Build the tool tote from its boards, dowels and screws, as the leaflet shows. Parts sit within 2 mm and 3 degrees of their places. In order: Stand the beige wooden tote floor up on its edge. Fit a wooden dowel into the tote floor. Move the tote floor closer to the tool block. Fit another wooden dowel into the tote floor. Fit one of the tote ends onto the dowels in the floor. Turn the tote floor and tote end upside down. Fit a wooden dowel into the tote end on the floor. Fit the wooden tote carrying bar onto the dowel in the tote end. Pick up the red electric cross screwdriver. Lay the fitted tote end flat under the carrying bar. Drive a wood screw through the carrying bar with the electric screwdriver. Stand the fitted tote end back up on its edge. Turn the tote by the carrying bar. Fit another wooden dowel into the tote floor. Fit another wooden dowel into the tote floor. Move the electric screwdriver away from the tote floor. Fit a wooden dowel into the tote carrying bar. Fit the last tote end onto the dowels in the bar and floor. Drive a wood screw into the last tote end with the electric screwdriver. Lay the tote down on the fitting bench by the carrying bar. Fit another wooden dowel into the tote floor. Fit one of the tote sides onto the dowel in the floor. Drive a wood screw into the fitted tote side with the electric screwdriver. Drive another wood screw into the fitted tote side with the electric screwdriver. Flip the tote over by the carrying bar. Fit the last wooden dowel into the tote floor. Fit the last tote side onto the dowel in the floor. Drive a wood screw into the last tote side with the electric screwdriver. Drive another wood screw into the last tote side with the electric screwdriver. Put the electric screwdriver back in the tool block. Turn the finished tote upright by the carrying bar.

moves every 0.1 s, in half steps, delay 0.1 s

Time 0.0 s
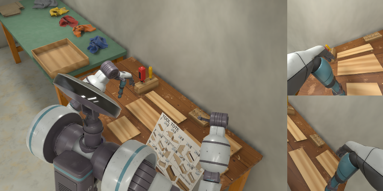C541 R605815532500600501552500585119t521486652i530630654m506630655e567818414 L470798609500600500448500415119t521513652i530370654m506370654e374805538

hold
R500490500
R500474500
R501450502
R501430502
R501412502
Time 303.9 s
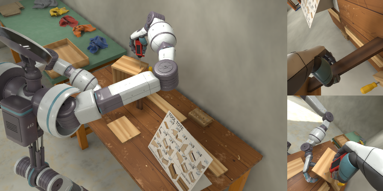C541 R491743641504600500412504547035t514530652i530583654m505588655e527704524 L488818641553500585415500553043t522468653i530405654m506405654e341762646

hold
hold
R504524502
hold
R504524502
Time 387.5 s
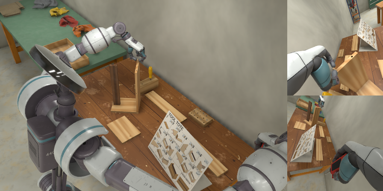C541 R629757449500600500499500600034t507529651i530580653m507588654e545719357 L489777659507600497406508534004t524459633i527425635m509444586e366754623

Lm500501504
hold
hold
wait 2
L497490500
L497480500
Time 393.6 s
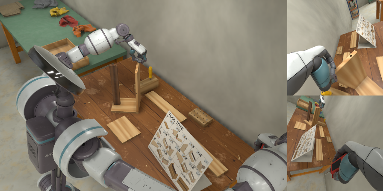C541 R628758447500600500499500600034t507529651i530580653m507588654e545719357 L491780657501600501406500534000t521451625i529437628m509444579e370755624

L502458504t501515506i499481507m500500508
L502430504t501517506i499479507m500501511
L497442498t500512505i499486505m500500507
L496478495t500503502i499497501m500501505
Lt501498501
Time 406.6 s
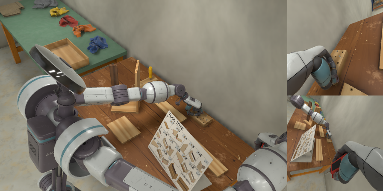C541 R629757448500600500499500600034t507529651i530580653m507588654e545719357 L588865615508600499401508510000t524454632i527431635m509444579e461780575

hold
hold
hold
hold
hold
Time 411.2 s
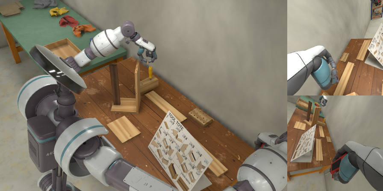C541 R629758449500600500499500600034t507529651i530580653m506588654e545719357 L503763635503600493400503505000t524454633i528432635m509444579e378762622

L424504506509504494500
L453526503505504496500
L476544499t501496499i500505498
L493548500t501497500i500503499
L499538502t501498500i500502499m500501502
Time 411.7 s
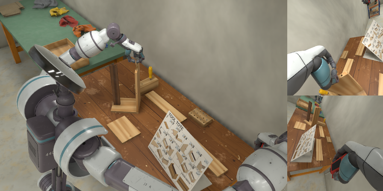C541 R629758448500600500499500600034t507529651i530580653m506588654e545719357 L487766636508600500401508509000t524454633i528432635m509444579e357762620

L499524502m500501503
Lm500501504
Rt511546483
hold
L500502500
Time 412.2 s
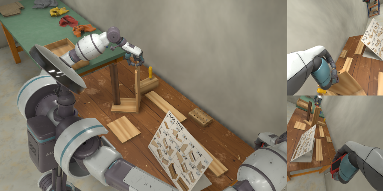C541 R629757449500600500499500600034t507529651i530580653m506588654e545719357 L486771637508600499401508509000t524455633i527431636m509445583e355763619

L501508498
L501514498
L501518498
L500518500
L500516500
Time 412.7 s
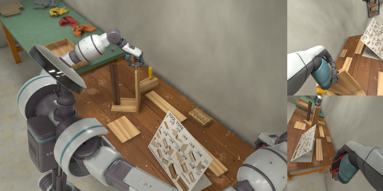C541 R629758449500600500499500600034t507529651i530580653m506588654e545719357 L487774636508600499401508509000t524455633i527431636m509445583e355764618

L500514500
L500512500
L498512499
L497510500t500497499
Li501504498
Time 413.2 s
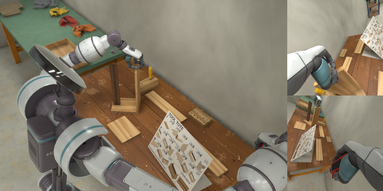C541 R629757448500600500499500600034t507529651i530580653m506588654e545719357 L487777636508600499401508509000t524455633i527431635m509445583e354765618

Lt501496498m500500499
Li501505498m500500497
L499502502i500504499m500500498
Lt500499500i500501500m500500501
Lt500501500i500499500
hold
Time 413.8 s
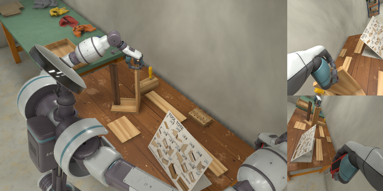C541 R629758448500600500499500600034t507529651i530580653m506588654e545719357 L487777636508600499401508509000t525454633i527431636m509445582e354765618

Lt500502500
Li500499500
Rt510546483m501481493 Lt500504500i500497499
Li500495499
Li499495499
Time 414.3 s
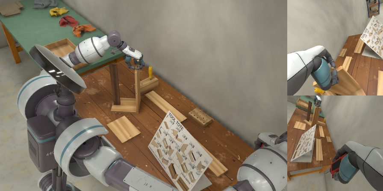C541 R629758449500600500499500600034t506529651i530580653m507588654e545719357 L487778636508600499401508509001t525458633i527428635m509445583e354765618

Li499497500m500500501
Lm500501505
Rt514545484 Lm500500507
Lm500500507
Lm500500505
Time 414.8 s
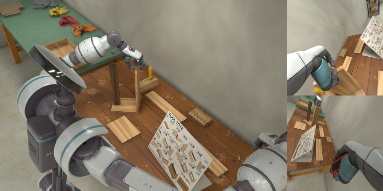C541 R629758449500600500499500600033t504530651i531579653m508589654e545719357 L487778636508600499401508509004t525460633i527424635m509446588e354765618

hold
Rt515545484 L500498500
L500486500
L500472500m499500501
L500464500
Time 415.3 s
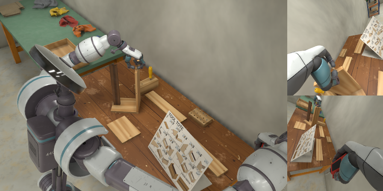C541 R629758449500600499499501600034t505530651i531579653m508588654e545719357 L487776636508600499401508509004t525460633i527424635m509446592e354765618

L500466500
L498478499
hold
Rt515546484
Lt500498500i500501500
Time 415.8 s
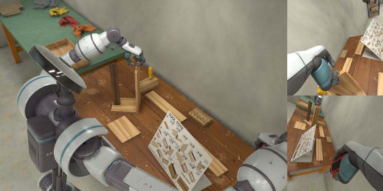C541 R629758449500600500499500600034t505530651i531579653m508588654e545719357 L487770636508600499401508509004t525460633i527424635m508446593e356763619

Lt500495500i501504500
hold
Li500504500
Lt500497500i500504500
Li500504500
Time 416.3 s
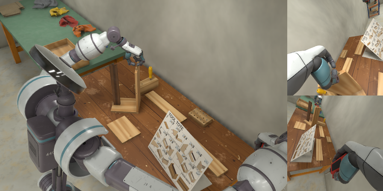C541 R629758449500600500499500600034t506529651i531579653m508588654e545719357 L487770636508600499401508509000t525455633i527428635m508446593e356763619

Lt500497500i501504500
Lt500497500i501504500
Rt516546484 Lt499496500i500504500
Lt500496500
Lt501494497i501506497m500500499
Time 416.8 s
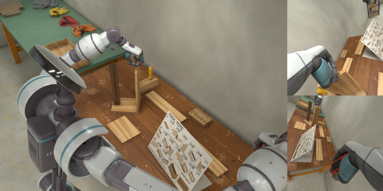C541 R629758449500600500499500600034t507529651i531579653m508588654e545719357 L487770636508600499401508509000t524451633i528434636m508446593e356763619

Lt501497498i501504498m501501496
Lt500499499i500503499
Li500502499m500500496
L504500501502500504500i500501499m500500496
L506502502502500507500
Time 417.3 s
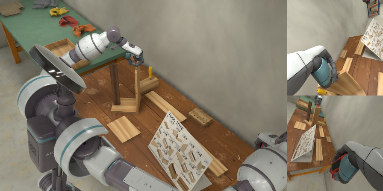C541 R629758449500600500499500600034t507529651i531579653m508588654e545719357 L487770636508600499401508509000t524451633i528434635m509446588e356763619

L509504502501500508500m500499497
L509506502501500508500m500499499
L508510499500500507500
L506514499501500506500
L500518500
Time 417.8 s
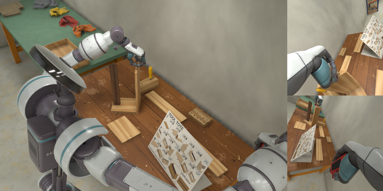C541 R629758449500600499499501600034t507529651i531579653m508588654e545719357 L489772636501600500400501509000t524451633i528434635m509445585e361763620

L499518502
L497520500t501495497i501506497
L500524500t503485491i504515490
L502528501t505477485i506523483m500500498
L502530501t505476484i506523482m500500496
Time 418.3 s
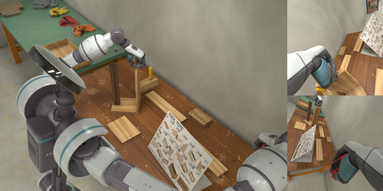C541 R629757448500600500499500600034t508529651i531579653m508588654e545719357 L488775636500600501400500509000t524449630i528435634m509445585e361764619

L500534503t505477485
L500538503t505479486i505520485m500500496
L500542503t504483489i505517489m500500496
L500546503t503487492i504513492
L500548503t503486491i504514491m500499497
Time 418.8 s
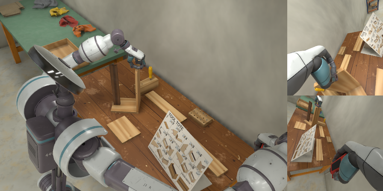C541 R629758448500600500499500600034t508529651i531579653m508588654e545719357 L488777636501600501400501509000t524449629i528435632m509445579e361765619

L500552503t505480486i506519486
L502554501t505480487i506518487m500499499
L502554501t504480488m500499501
Lt504480489i505517489
L500550503t504481490m500500501
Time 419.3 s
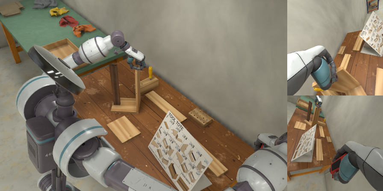C541 R629758448500600500499500600034t508529651i531579653m508588654e545719357 L488780636501600501400501509000t524450626i529435629m509444578e360766619

Li505517490
Lt504482490
hold
Li505517491
Lt504483491i505516491
hold
L503550502
hold
L500550503
L500552503
hold
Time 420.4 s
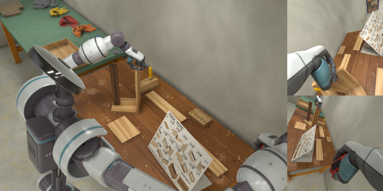C541 R628757448500600500499500600034t508529651i531579653m508588654e545719357 L488780636501600501400501509000t524450625i529434628m509444578e360766619

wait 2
L502520501t503486492i505515493
L502486501t502489494i503511496m500501503
L503452502t500503502i501496503m500502508
L502426501t499515505i499483506m500500510
L497444498t499518506i499480507m500500510
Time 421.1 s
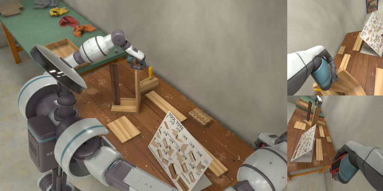C541 R629757449500600499499501600034t508529651i531579653m508588654e545719357 L489776637500600500400500509000t524450627i529435630m509445581e361765620

Lt500514505i499486505m500500508
Lt500504502i499496501
Lt500499501i499502500
Lt500497500i499503499
hold
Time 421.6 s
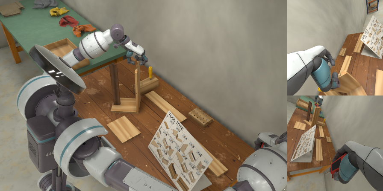C541 R629757448500600500499500600034t508529651i531579653m508588654e545719357 L488769636500600501400500509013t523466633i527418636m509446593e363762620

L500506497t501497500i500502499
L501508498i500502500
Li500502500
Lt500499500
Lt500499500i500501500
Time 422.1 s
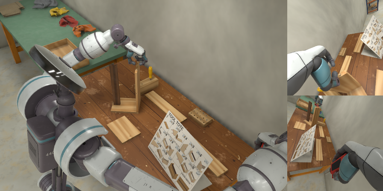C541 R629757448500600500499500600034t508529651i531579653m508588654e545719357 L489769637500600501400500509008t524462633i526421635m509446593e363762620

hold
R499502504 Li500501500
R495506521 Lt500499500i500501500
R491512543500502500500
R485520571498504499500
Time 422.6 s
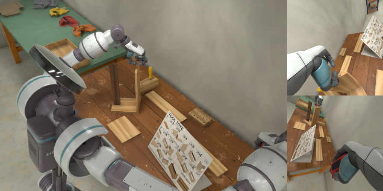C541 R629757450500600500499500600034t508529651i531579653m508588654e545719358 L489769637500600501400500509007t524461633i527422635m509446593e363762620

R482524591498506499500
R477526605 L499504502
R477528608501506498500
R476530609501506498500e527496545
R476528609501506498500e527492550 Le496496502
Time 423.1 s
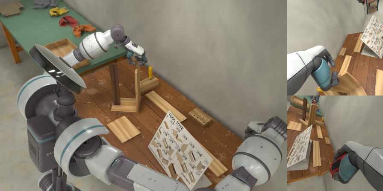C541 R624764473500600499503501600034t508529651i531579653m508588654e551719366 L489770637500600501400500509006t524461633i527423635m509446593e363762620

R477528612501506498500e530494557
R477526612501506498500e529496561
R475532611501506498500e528500563
R478528611500506497500e527500567
R478528611500506497500e526498572
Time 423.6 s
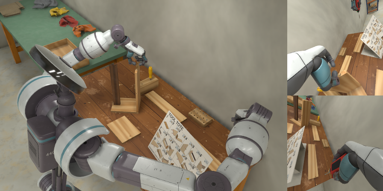C541 R618771501500600499509501600034t508529651i531579653m508588654e558718381 L489770637500600501400500509006t524461633i527423635m509446593e363762621

R477528612501506498500e526498576
R475528611501506498500e522498578
R476528609501506498500e521500583
R478526611502506497500e519500586
R478530611501506496500e517502592
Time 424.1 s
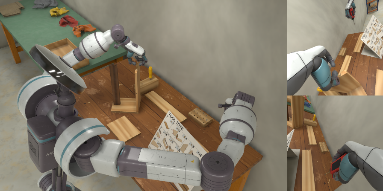C541 R612778529500600498514502599034t508529651i531579653m508588654e565717401 L489769637500600501400500509006t524461633i527423635m509446593e363761621

R477526612500506497500e513502594
R478524611501508498500e507500598
R478528611501508498500e503504600
R478526611501506496500e499504602
R478528611500506497500e497508605
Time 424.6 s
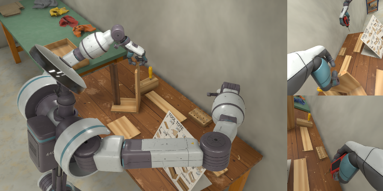C541 R607786558501600498520502598034t508529651i531579653m508588654e567718426 L489770637500600501400500509006t524461633i527423635m509446593e363761620

R478530611500506497500e491510606
R479524612502506497500e486510606
R479524612502506497500t513547483m498482494e479510609
R478526611501506496500e475516611
R478528611500506497500e468520613
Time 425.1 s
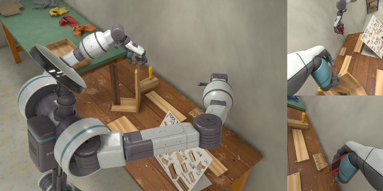C541 R601793586501600498525502597034t508529651i531580653m508588654e565721454 L489770637500600501400500509006t524461633i527423635m509446593e363761621

R478526611501506496500e460520615
R479524612501508496500e450522617
R478526611501508496500e441528620
R479526606e433532620
R483522594502504497500e432530609
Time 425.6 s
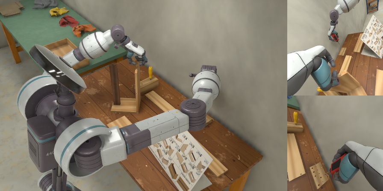C541 R595801614502600497530503595034t508529651i530580654m506588654e553728484 L489770637500600501400500509006t524461633i527423635m509446593e363762621

R487516578502506497500e433526594
R491522556e438528576
R495524541e446528562
R498534526501502496500
R498540516
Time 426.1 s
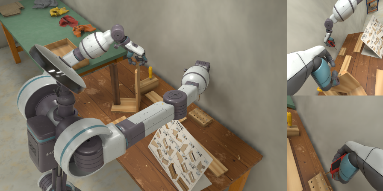C541 R591808633502600497533502594034t508529651i530580654m506588654e536736507 L489770637500600501400500509006t524461633i527423635m509446593e363762620

R500544507
R502544501
R502540501
R500532500
R499516502t512547483i499473488
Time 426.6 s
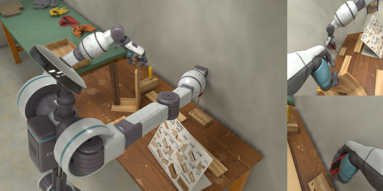C541 R591819635503600497534502594034t508529651i530580654m506588654e529744513 L489770637500600501400500509006t524461633i527423635m509446593e363762621

R501506498
hold
hold
hold
hold
R502498501
